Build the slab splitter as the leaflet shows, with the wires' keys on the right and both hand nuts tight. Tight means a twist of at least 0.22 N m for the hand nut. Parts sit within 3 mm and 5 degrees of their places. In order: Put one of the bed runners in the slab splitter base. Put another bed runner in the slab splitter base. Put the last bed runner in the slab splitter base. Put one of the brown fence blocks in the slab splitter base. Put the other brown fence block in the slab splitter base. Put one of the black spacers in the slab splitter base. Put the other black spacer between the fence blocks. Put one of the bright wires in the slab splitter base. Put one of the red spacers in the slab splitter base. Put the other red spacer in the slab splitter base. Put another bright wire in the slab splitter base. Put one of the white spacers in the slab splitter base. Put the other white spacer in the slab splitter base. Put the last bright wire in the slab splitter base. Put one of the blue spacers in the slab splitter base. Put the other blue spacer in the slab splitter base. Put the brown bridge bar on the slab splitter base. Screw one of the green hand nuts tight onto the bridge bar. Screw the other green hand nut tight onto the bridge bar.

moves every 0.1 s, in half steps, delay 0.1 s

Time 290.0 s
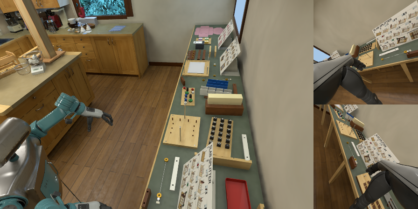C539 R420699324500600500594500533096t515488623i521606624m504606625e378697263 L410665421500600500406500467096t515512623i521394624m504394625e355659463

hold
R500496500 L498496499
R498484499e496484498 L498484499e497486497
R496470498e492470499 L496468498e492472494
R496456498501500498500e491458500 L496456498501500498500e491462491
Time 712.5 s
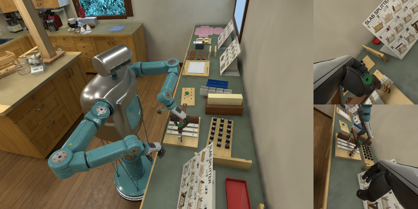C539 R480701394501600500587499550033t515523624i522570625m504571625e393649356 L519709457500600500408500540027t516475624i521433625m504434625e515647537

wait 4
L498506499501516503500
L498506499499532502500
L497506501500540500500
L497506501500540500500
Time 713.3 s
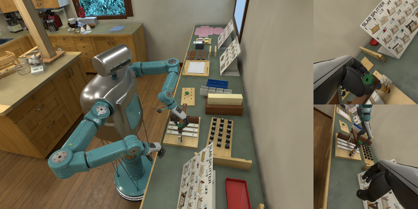C539 R480701394501600500587499550033t515523624i522570625m504571625e393649356 L519709457499600500413499550027t516475624i521433625m504434625e515647540

L497506501502540501500
L497506501499540502500
L497506501499540502500e500496524
L497506503499540502500
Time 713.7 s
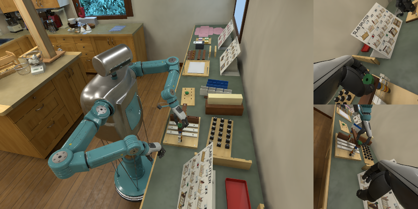C539 R480701394501600500587499550033t515523624i522570625m504571625e393649356 L519709457500600500431500572027t516475624i521433625m504434625e515648546

L497506501502540501500
L497506501502540501500
L497506503500540500500
L497508503499540502500
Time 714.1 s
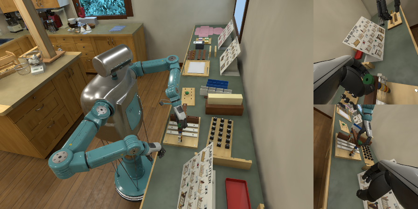C539 R480701394501600500587499550033t515523624i522570625m504571625e393650356 L519709457500600500454500589026t516475624i521432625m504434625e515647550

L497508503499540502500
L497506503502540501500
L498506504502540501500
L497506503499540502500
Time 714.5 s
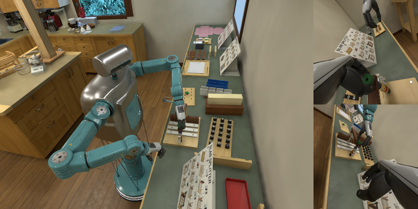C539 R480701394501600500587499550033t515523624i522570625m504571625e393650356 L519709457500600500482500598026t515474624i521432625m504433625e515647552

L498506504499540502500
L498508504502540501500
L497508501502540501500
L498506504502540501500
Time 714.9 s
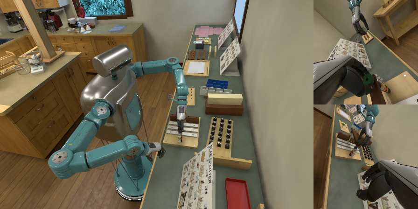C539 R480701394501600500587499550033t515523624i522570625m504571625e393650356 L519709457500600500510500599026t516474624i521432625m504433625e515652552

L498506504500540500500t501481494m501505498e499518482
L498506504500540500500e501516478
L498506504500540500500e500518476
L501506503502538501500e500518471
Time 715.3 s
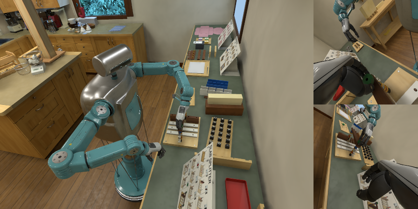C539 R480701394501600500587499550033t515523624i522570625m504571625e393649356 L519709457500600499538500593026t515474624i521432625m504433625e515656548

L501506503502540501500e497514468
L501506503502540501500e498512466
L499506502500540500500e497508463
L499506502500540500500
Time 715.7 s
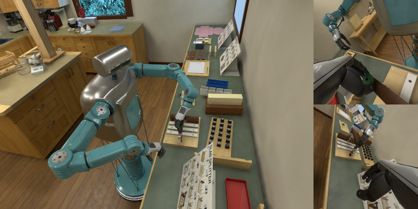C539 R480701394501600500587499550033t515523624i522570625m504571625e393650356 L519710457499600500562501578026t515474624i521432625m504433625e515658541

L499504502500540500500
L501506503502540501500
L501506503502540501500t503482495
L499506502500540500500
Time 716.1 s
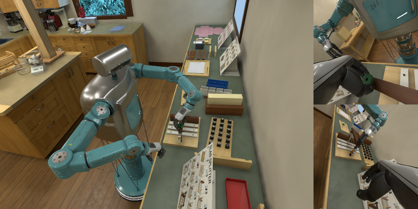C539 R480701394501600500587499550033t515523624i522570625m504571625e393649356 L519710457499600499582501558026t514474624i521432625m504433625e514660533

L499506502500540500500
L501504503501540498500
L501504503501540498500
L501506503500538500500
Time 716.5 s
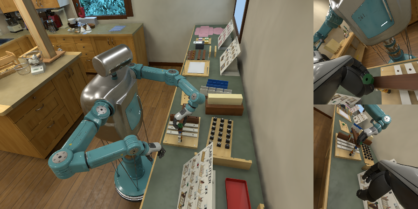C539 R480701394501600500587499550033t515523624i522570625m504571625e393649356 L519710457499600499595501532026t515474624i521432625m504433625e512660523

L501504503502538501500
L501504503503540499500
L501506503501540498500
L501506503500540500500
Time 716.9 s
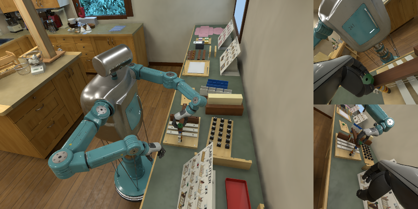C539 R480701394501600500587499550033t515523624i522570625m504571625e393649356 L519710457499600500600501505026t515474624i521432625m504433625e507659513

L501504503500540500500
L501504503501538498500
L501506503501534498500
L501506503502530501500
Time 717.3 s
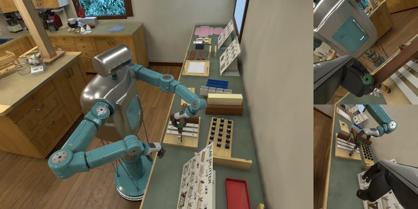C539 R480701394501600500587499550033t515523624i522570625m504571625e393649356 L519710457499600499597501477026t515474624i521432625m504433625e502658503

L501506503502526501500e466488459
L501504503501516498500e480492476
Le491496491
Lt504481495e498500499
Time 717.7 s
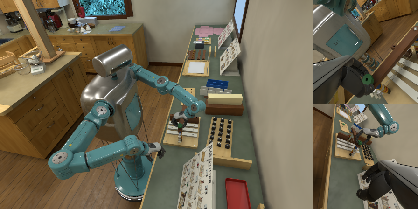C539 R480701394501600500587499550033t515523624i522570625m504571625e393650356 L519710457499600500592501460026t515475624i521433625m505433624e496656496

Le502502501
Le502502501
Le500502500
Le500502500
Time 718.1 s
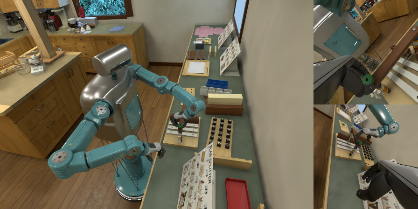C539 R480701394501600500587499550033t515523624i522570625m504571625e393649356 L519710457499600500592501460027t515475624i521433625m505433624e495655495

Le500502500
Le502502501
Le502502501
Le502502501
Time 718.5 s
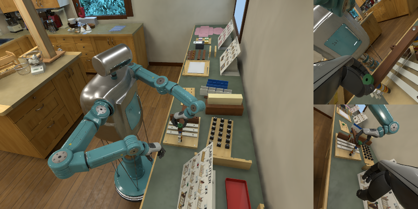C539 R480701394501600500587499550033t515523624i522570625m504571625e393649356 L519710457499600500592501460027t515475624i521433625m505433624e495655495

Le500502500
Le500502500
Le502504501
Le502504501
Le502502501
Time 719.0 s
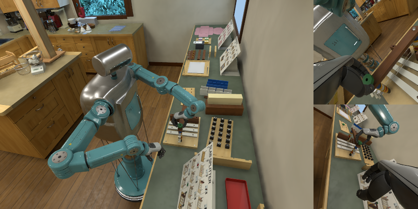C539 R480701394501600500587499550033t515523624i522570625m504571625e393649356 L519710457499600500592501460027t515475624i521433625m505433624e495655495

Lt505482495i499512497m500504499e500502500
Lt502492499i499505499m500502500e500502500
Lt500501500i500499500m500499500e502502501
Lt500501500e502502501
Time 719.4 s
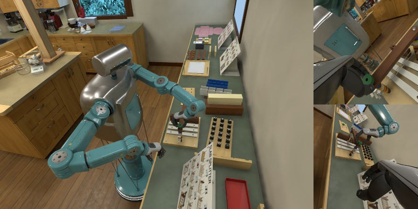C539 R480701394501600500587499550033t515523624i522570625m504571625e393649356 L519710457499600500592501460027t515475624i521433625m504433625e495656495

Lt500501500i500498500m500498500e502502501
Lt500502500i500498500m500498500e500502500
L502502501t500504500i500496500m500496500e501500498
Lt501510500i500491500m500489500e501500498
